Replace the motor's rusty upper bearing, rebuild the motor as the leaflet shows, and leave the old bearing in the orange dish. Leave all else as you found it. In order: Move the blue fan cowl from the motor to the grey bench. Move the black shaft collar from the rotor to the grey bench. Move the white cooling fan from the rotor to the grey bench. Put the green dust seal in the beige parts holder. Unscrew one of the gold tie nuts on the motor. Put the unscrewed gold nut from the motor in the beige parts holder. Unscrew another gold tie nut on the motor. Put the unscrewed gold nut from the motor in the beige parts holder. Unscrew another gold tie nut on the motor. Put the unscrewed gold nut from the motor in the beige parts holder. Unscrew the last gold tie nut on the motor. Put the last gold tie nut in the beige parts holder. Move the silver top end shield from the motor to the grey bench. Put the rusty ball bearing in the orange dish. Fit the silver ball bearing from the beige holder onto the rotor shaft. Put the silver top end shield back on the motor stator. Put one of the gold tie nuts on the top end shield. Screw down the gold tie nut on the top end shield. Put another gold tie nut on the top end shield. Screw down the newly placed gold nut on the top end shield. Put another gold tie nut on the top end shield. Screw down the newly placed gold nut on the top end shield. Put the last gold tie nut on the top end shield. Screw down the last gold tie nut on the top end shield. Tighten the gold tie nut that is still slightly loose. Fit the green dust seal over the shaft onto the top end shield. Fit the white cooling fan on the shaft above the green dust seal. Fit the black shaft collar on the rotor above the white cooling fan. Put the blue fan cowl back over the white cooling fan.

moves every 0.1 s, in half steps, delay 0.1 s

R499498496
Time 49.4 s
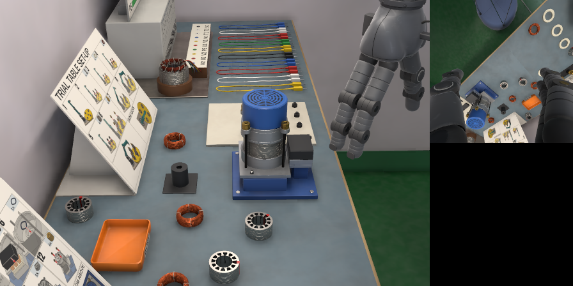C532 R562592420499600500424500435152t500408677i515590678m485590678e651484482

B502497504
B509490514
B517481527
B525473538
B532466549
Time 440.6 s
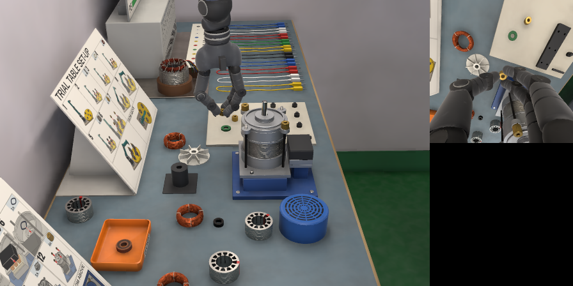C532 R504642534503600501592497539003t500485676i515512678m485510677e600515564

R516424444498400499500e510436468
R519432441498402499500e510448474
R521446435501402498500e506476487
R521460429501400498500
R523476423499402497500
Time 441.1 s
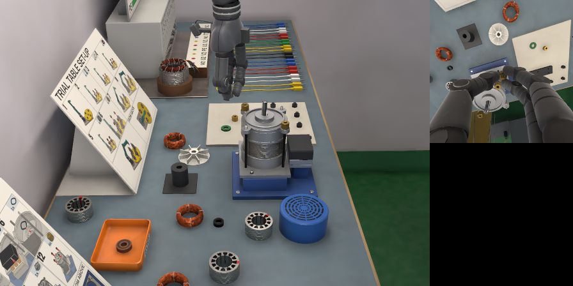C532 R509625518501600504521496598003t500485676i515512678m485510677e603502557

R524484418498404499500
R526492418498410499500e495474477
R523498428498424499500
R517510447498444499500
R512524464498464499500
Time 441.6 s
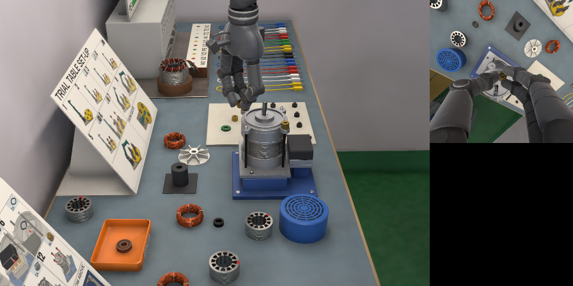C532 R515623497498600504442496581003t500485676i515512678m485510677e601495550

R506526483498482499500
R504518495
R503508497i500494497
hold
hold
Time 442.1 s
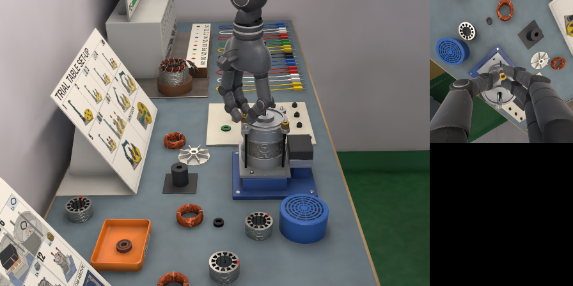C532 R516628494498600503433497574003t500485676i515512678m485510677e599498551

Rt500504499i500495498m500499500
Rt500503499
hold
hold
hold
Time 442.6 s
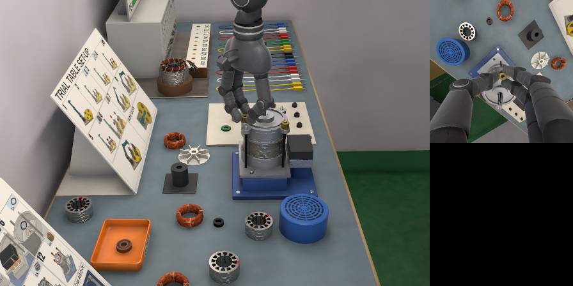C532 R516628494498600503433497574003t500485676i515512678m485510678e599498551

hold
R505500497
R507504498
R505508497500502500500
R503508499500506500500
R501508498500514500500
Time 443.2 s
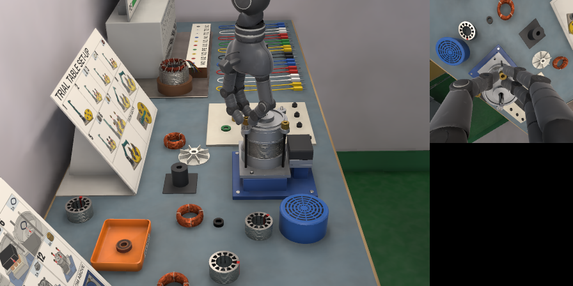C532 R517630495498600502434497575003t500485676i515512678m485510678e599499552

R501506496500520500500
R501504496502520501500
R501504496502516501500e494504498
hold
R503500499500502500500t500504498
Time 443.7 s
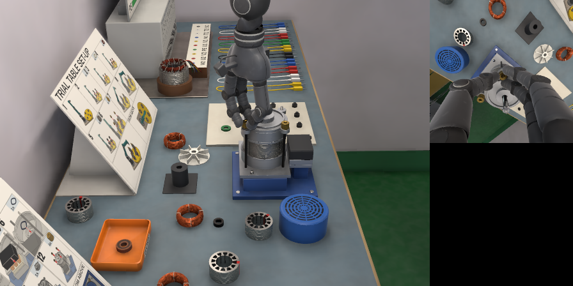C532 R517632494498600503446496584003t500485676i515512678m485510678e598500551

Rt500505498m500498499
Ri500494498
Rt500504499i500496499m500499500
Rt500501500i500499500
Rt500499500i500501500m500501500
Rt500498500i500502500m500503500
Rt500497500i500503500m500504500
Ri500503500
